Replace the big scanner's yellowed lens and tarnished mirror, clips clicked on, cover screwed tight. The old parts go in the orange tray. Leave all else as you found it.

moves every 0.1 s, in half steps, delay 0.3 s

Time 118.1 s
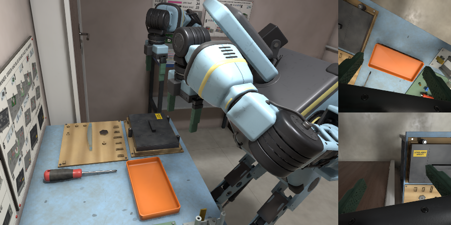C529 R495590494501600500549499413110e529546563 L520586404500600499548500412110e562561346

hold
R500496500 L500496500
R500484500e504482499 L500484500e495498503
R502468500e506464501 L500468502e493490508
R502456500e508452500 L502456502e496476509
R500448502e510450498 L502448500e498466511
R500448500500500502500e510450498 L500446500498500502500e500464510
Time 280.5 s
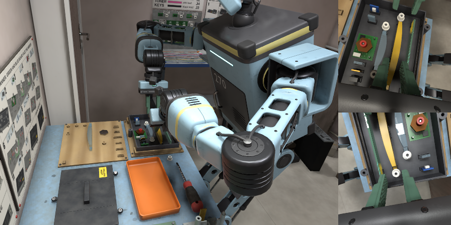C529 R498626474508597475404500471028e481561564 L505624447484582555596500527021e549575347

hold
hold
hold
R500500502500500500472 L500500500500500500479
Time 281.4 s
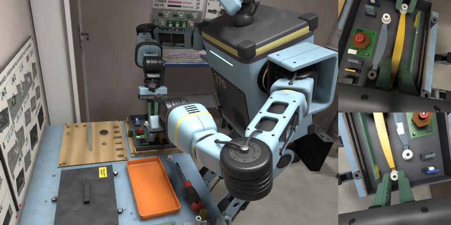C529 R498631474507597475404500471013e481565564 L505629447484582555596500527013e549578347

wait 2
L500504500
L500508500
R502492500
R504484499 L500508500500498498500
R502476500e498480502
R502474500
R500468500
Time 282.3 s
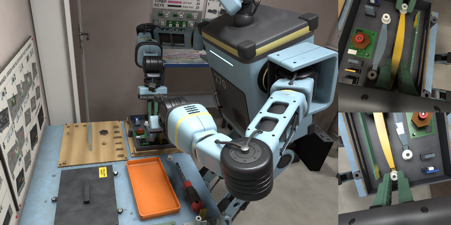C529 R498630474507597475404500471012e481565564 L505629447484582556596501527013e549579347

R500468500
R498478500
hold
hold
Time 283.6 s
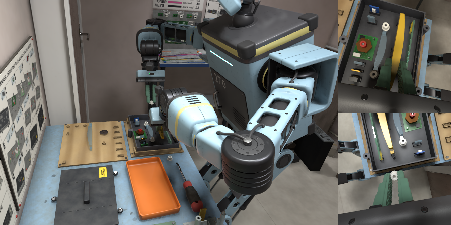C529 R495616486512591460404500471012e493560585 L505620446484582555596500528013e549573346

R492488522491500498500 L491506389500498500500
L491508389
L493510389500498500500
L491508389
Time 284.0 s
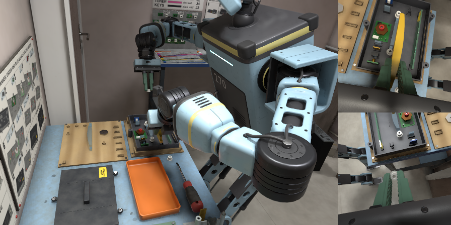C529 R491609499516583446404500472012e509559601 L504615428483582555596501528013e563568338

L491506391500498500500
L492506395
L493506409498498500500e529488494
L496506431
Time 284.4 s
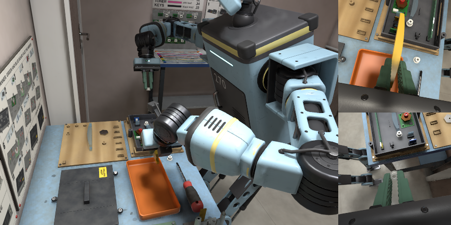C529 R491609499516582445404500471012e510559602 L502617404482581555596501530013e577567333

L496502464
L499502488
hold
hold
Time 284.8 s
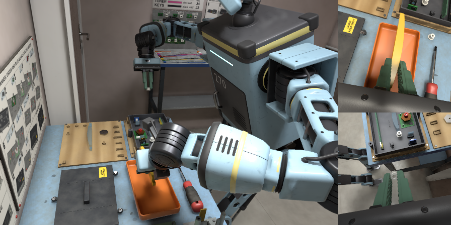C529 R491609499516582445404500471012e510559602 L500618385482582555595501531013e584566331

L506508480
L513520463
L511534467
L507542484
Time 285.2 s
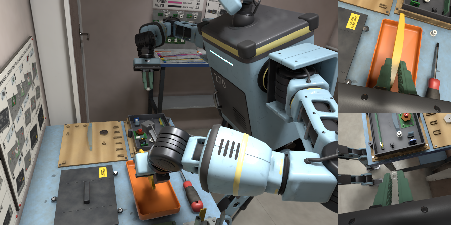C529 R491609499516582445404500472012e510559602 L500618383482582555595501531013e585566331

L503542495
L500538498
L500528500
L500518500
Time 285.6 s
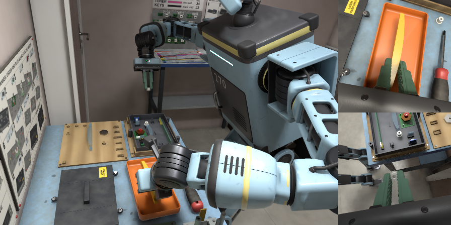C529 R491609499516582445404500472012e510559602 L503626377482582555595501531013e587567331

L500508500
hold
hold
L500500500
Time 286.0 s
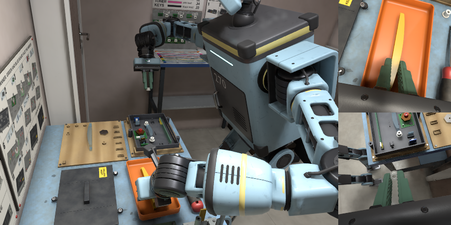C529 R491609499516582445404500471012e510559602 L502631377481581555595501531013e587569331

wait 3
L500500500500500500540
L500500500500500500540
L500500500500500500540
L500500500500500500528
hold
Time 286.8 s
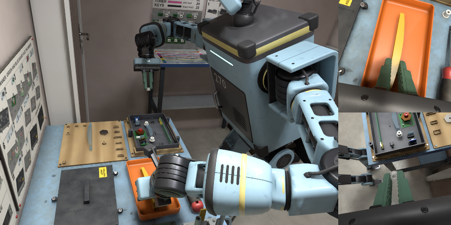C529 R491609499516582445404500472012e510559602 L502631377482582555595501531014e587569331

hold
L500490500
L500464500
L493444506501490494500
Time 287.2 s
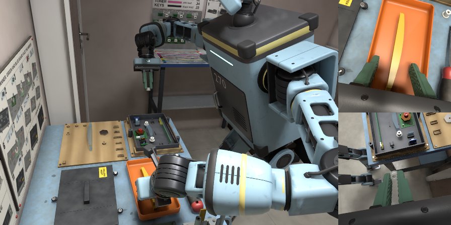C529 R491609499516582445404500471012e510559602 L502631377481581555595501531056e587569331

L477446519500472480500
L464464532499454465500
L453480539500440459500
R498500500 L451494541499432457500
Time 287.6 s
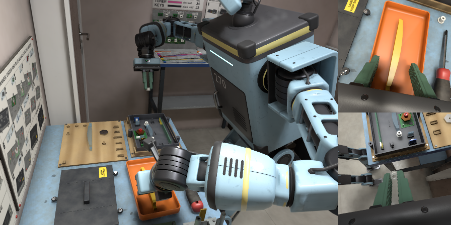C529 R491609499516582445404500471012e510559602 L502624378481582555594499533056e587567331

L450498543497430458500e425488520
L450498543496428460500e423484524
L450496543496426462500e424484528
L450498543496426464500
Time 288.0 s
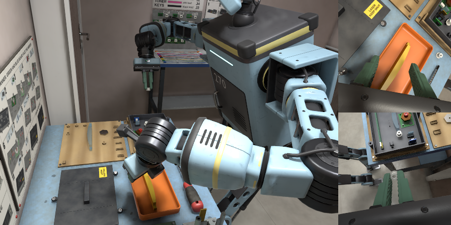C529 R491609499516582445404500471012e510559602 L493619385484587547569476568056e575566333

L449498541495426466500
L449496541493424469500
L452498543494422471500
L450496543492422473500
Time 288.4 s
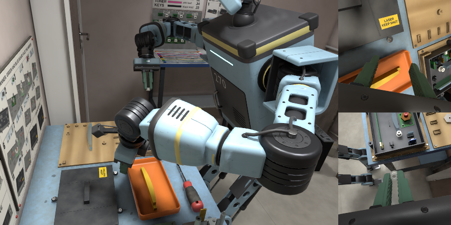C529 R491609500516582445404500471012e510559602 L482619395488592537516465592056e558563339

L449498541490422473500e430478558
L449496541491422477500
L452496543490422480500
L452496543490422482500
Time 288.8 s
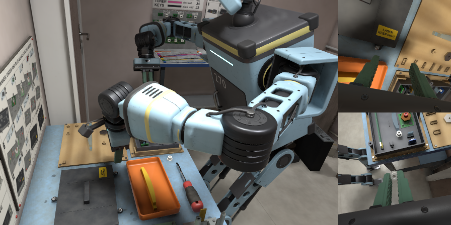C529 R491609499516582445404500471012e510559602 L472618404491596526457473586056e543560349

L450498543488420484500
L449496541487420486500
L451494541487420488500
L455496538488424492500
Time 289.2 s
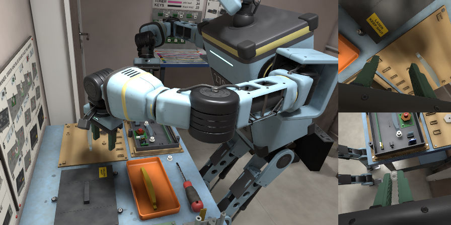C529 R491609499516582445404500471012e510559602 L461617413495599515413489548056e529557364

L462498533489440494500
L472498524491456498500
L488498511496478499500
hold
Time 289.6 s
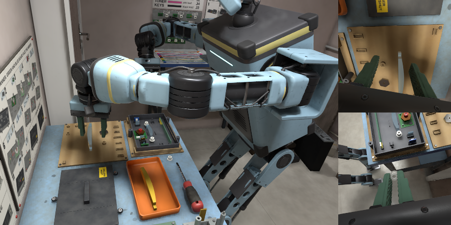C529 R490609500516582445404500472012e510559602 L451616422499600504400499492056e519555382

L500500498
hold
hold
L493510526500500500478
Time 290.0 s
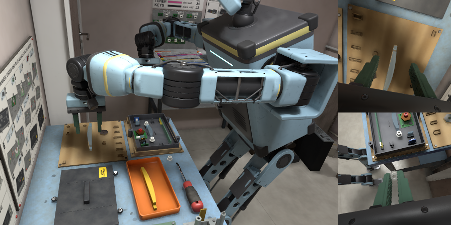C529 R491609500516582445404500471012e510559602 L447616425500600500404500473056e516555390

L484522550
L480530568500502500500
L477532566
L484538548
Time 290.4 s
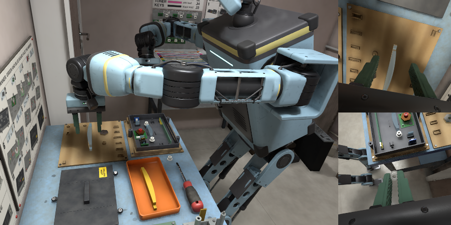C529 R491609499516582445404500472012e510559602 L447616426500600500404500473056e515555392

L493542524
L495542507
L498536502
L500520502
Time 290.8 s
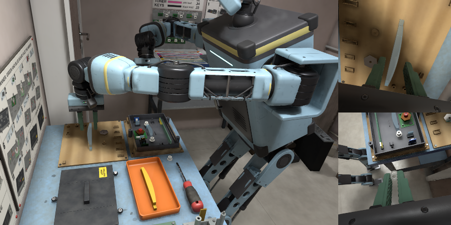C529 R490609500516582445404500472012e510559602 L443624440501600500404501473034e513561408

L500506500
hold
hold
L500500500500500500466
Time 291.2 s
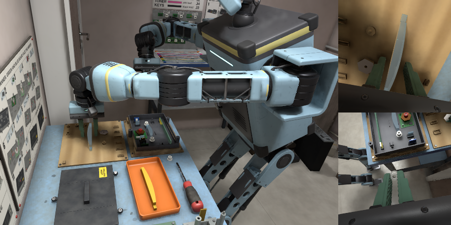C529 R490609499516582445404500471012e510559602 L442631441500600500404500473034e513565412

hold
hold
hold
hold
hold
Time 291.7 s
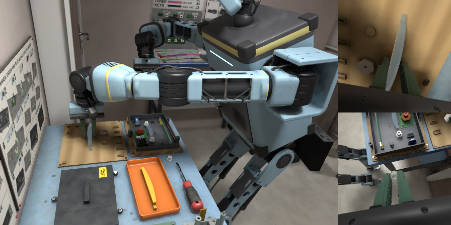C529 R491609500516582445404500472012e510559602 L442631441500600500404500473015e513565412

L500480500
L500458500
L504436501500506500500
L511430504500518500500
L528444506500542500500
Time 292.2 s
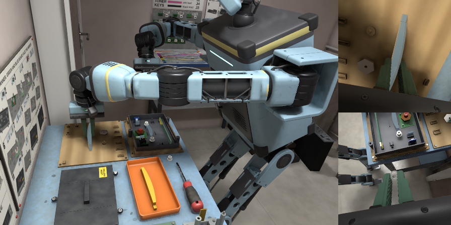C529 R490609500516582445404500472012e510559602 L442630441500600500404500473014e513564411

L545470511500566500500
L553488511500578500500
L555498511500580498500
L554502513502578498500e512488459
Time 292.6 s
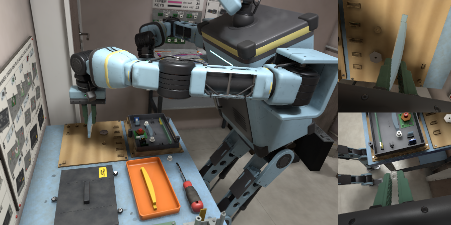C529 R491609500516582445404500472012e510559602 L445617442500600500401500489014e513556405

L554502513502578500500
L554500513500580500500
L555502511500580500500
L554502513500580498500
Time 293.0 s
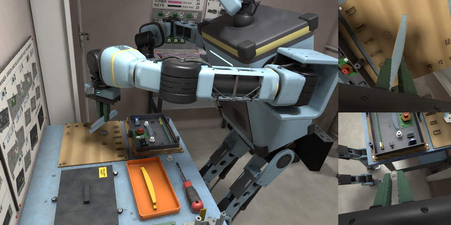C529 R491609499516582445404500472012e510559602 L457615444500600500411500545014e515553393

L553502511500578498500
L554502513500580500500
L553502511502578500500
L553502511500578500500
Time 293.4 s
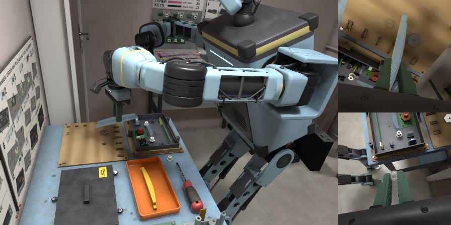C529 R491609499516582445404500471012e510559602 L468616446500600500451500587014e517552387

L554502513500578500500
L554502513500578500500
L553502511500580498500
L553502511500580498500
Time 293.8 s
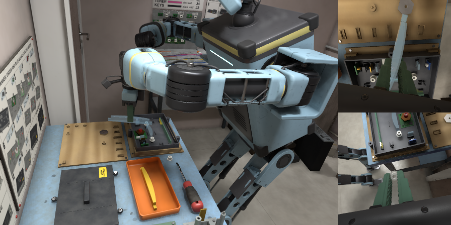C529 R491609499516582445404500471012e510559602 L480616449499600500509500600014e519553382

L554502513500580500500e503496493
L554500513500578500500e502494498
L552502512500574500500e502498498
L539512508502558500500e502506498
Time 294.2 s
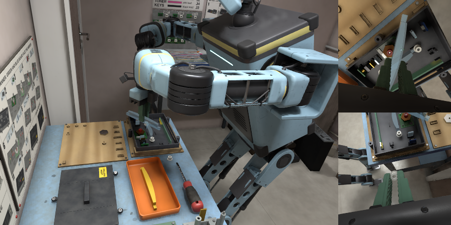C529 R491609499516582445404500472012e510559602 L491617451500600500563500578014e520553380

L526522505502538498500
L513516503500518498500
hold
hold
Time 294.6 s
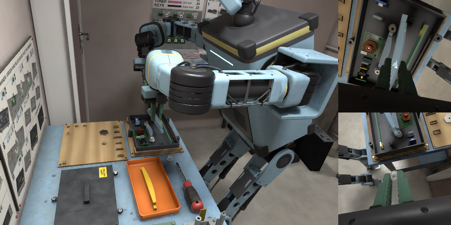C529 R491609500516582445404500472012e510559602 L502618454499600500594501535014e520553379

hold
L500516498500500500500
L501534496500502500500
L501538496
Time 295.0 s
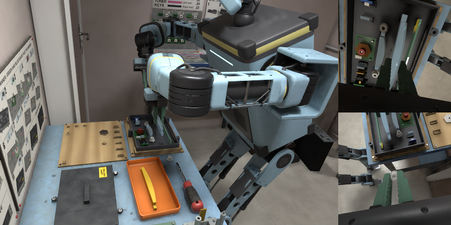C529 R491609500516582445404500472012e510559602 L503620454500600500596500528014e520554379

L501532496
L500524498
L500518500
L500512500
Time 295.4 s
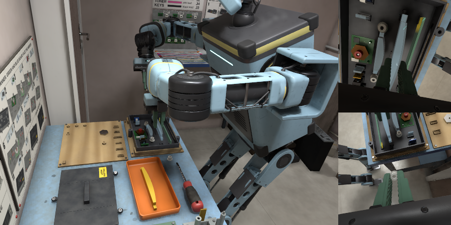C529 R491609499516582445404500472012e510559602 L504625454500600500596500527014e520557379

L500510500
L500506500
hold
hold
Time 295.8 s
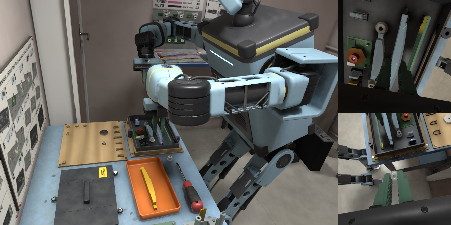C529 R491609499516582445404500471012e510559602 L503630453500600500596500527014e520560379

L500502500500500500514
L500502500500500500506
hold
hold
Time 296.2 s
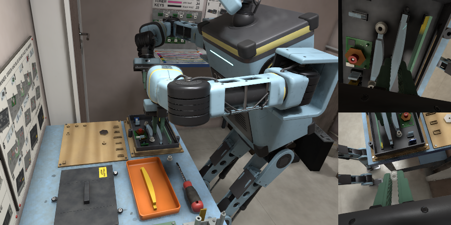C529 R491609499516582445404500472012e510559602 L503630453500600500596500527014e520560379

L500486500
L500462500
L504448489502500502500
L510450469507500503500
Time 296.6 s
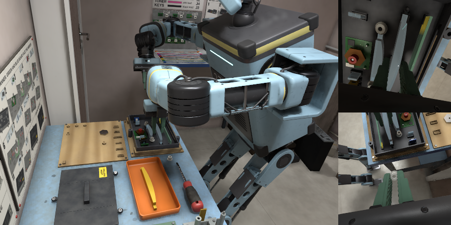C529 R491609499516582445404500472012e510559602 L504630453500600500596500527020e520560379

R504506489504500501500 L517468445511500502500
R510514469511500502500 L523492426515500503500
R516524448519500504500 L525508417517500505500e575510400
R519530433526500507500 L527512415517500505500e586510404
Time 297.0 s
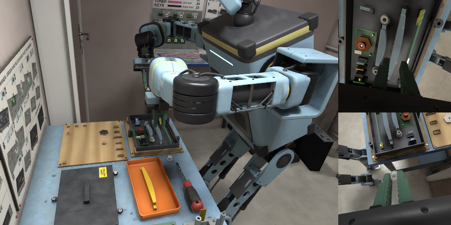C529 R490609500516582445404500472012e510559602 L505620449499600503596501527020e522555374

R519532426528500508500 L527512417515500505500
R521534426528500508500 L527512417515500503500
R519530435524500507500 L523510426513500503500
R516522450520500506500e452496406 L518508441511500504500
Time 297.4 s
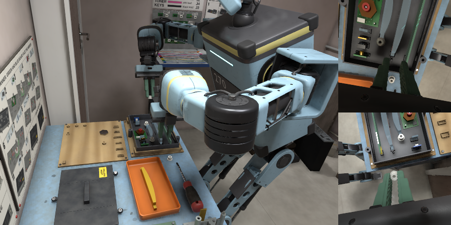C529 R494615488513590459404501471012e497560591 L510622431495599515596500527020e538557354

R510514469513500503500e471492441 L513504463507500503500
R503504487
L502502500
hold
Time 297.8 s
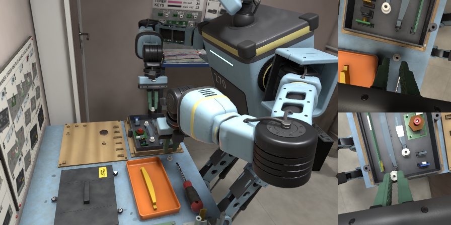C529 R498620475508596474404500471012e482560568 L515623417492597524596501527020e558560339

L500500500
R500512500 L501508504500500498508
R498532500 L501522512
R498542500 L501534516
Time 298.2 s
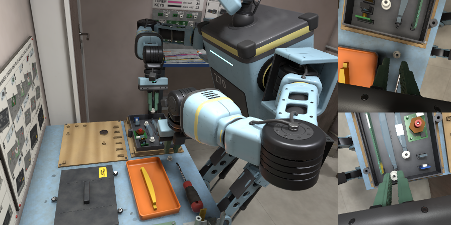C529 R498620474508597475404500471012e481559564 L515624416492597525596501527020e561560338

R498536500 L501536514
R500528500 L502532510502500500500
R500518500500500502500 L501526506
R500514500 L500518502
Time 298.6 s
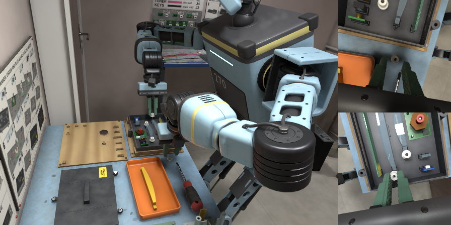C529 R498627474508597475404501471012e481562564 L515629418493597525596500527028e559562339

R500512500 L500508500
R500510500
hold
hold
